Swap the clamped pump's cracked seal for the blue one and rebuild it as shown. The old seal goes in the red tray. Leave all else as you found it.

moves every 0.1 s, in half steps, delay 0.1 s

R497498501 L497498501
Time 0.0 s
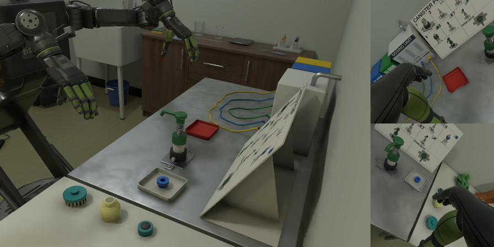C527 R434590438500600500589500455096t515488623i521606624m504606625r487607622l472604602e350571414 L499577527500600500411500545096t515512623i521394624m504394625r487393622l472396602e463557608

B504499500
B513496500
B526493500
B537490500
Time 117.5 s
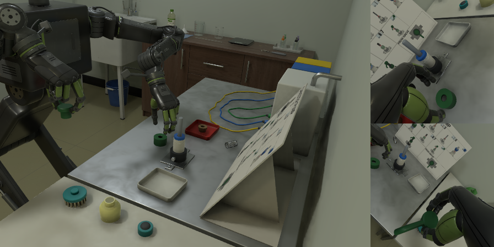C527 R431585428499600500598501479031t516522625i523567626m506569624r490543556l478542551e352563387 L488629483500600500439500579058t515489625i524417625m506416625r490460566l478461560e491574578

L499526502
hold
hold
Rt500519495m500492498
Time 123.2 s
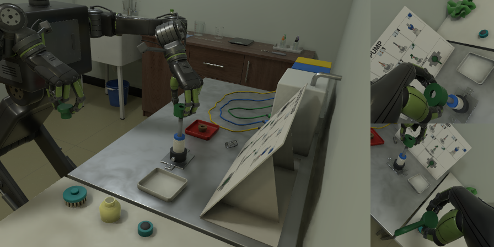C527 R431585428499600500598501479031t515523625i524568626m506569625r490543556l478542551e352563387 L504597460500600500439500579037t515480624i523427625m506429625r490458556l478458551e494557556

Lt501477494r500499500
hold
L500502500
L500508500
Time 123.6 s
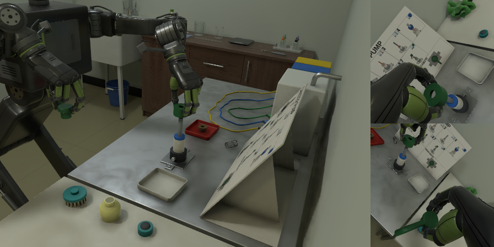C527 R431585428499600500598501479031t515523625i524568626m506569625r490543556l478542551e352563387 L504598460500600500439500579037t514480624i523427625m506429625r490457556l478458551e494557556

L500514500
L500516500
L499518502
L499520504
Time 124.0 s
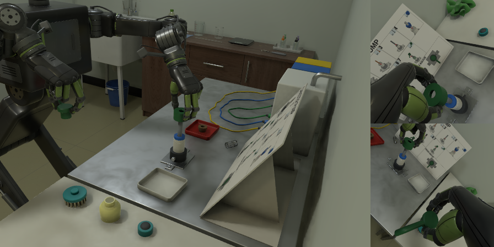C527 R431585428499600500598501479031t515523625i524568626m506569625r490543556l478542551e352563387 L504601459500600500439500579037t514480624i523427625m506429625r490457556l478458551e494559556

L499518504
L499516502
L499512502
L497512501500498500500
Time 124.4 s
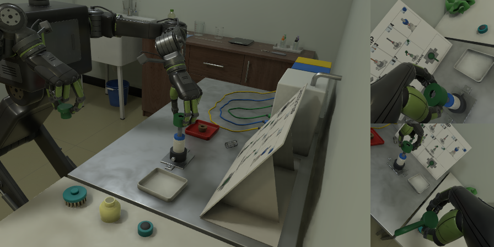C527 R431585428499600500598501479031t515523625i524568626m506569625r490543556l478542551e352563387 L504605459500600500439500579037t514480624i523427625m506429625r490457556l478458551e494562556

L497510501500490500500
L499508504500480500500e499494489
L499506504500470500500e499492485
L499502502501464498500
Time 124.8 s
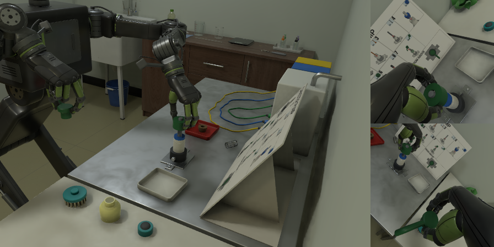C527 R431585428499600500598501479031t515523625i524568626m506569625r490543556l478542551e352563387 L504608459500600500426500567037t514480624i523427625m506429625r490457556l478458551e494561554

L499502502500464500500
L499504504500462500500
L499504504500462500500
L499504504500462500500
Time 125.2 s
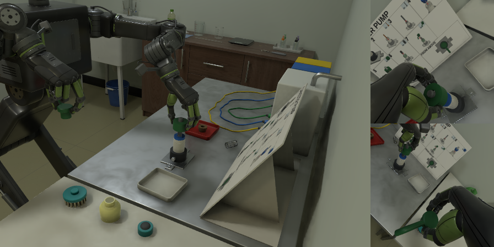C527 R431585428499600500598501479031t515523625i524568626m506569625r490543556l478542551e352563387 L504609460500600500410500543037t514480624i523427625m506429625r490457556l478458551e493562548

L499504504501462498500
L497506503501462498500
L497506501500464500500
L499504502500464500500
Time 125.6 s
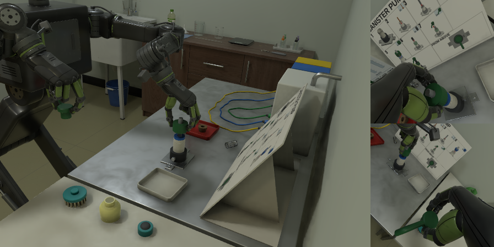C527 R431585428499600500598501479031t515523625i524568626m506569625r490543556l478542551e352563387 L504611460500600500401500515037t514480624i523427625m506429625r490457556l478458551e491563541

L499502504500462500500e490498467
L497504503500462500500
L497504501500464500500
L497506501500464500500
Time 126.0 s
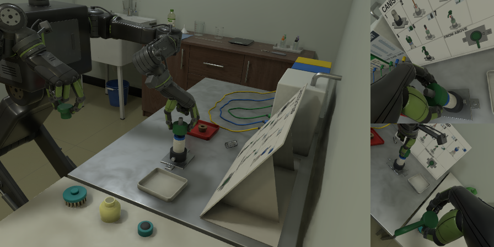C527 R431585428499600500598501479031t515523625i524568626m506569625r490543556l478542551e352563387 L504612460500600500400500490037t514480624i523427625m506429625r490457556l478458551e489564534

L499504502500462500500e486486461
L499504504500462500500e487468464
L499502502501462498500e485474465
L497504501500462500500e483482464
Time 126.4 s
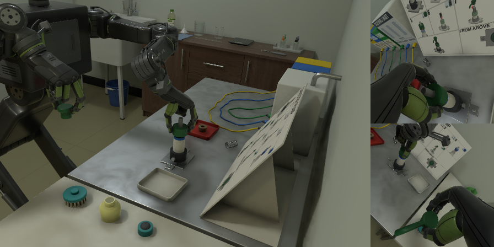C527 R431585428499600500598501479031t515523625i524568626m506569625r490543556l478542551e352564387 L504614460500600500408500462037t514480624i523427625m506429625r490457556l478458551e485560527

L497504501500462500500e483482464
L499504504500464500500
L499504504500464500500e482502466
L497504501500462500500
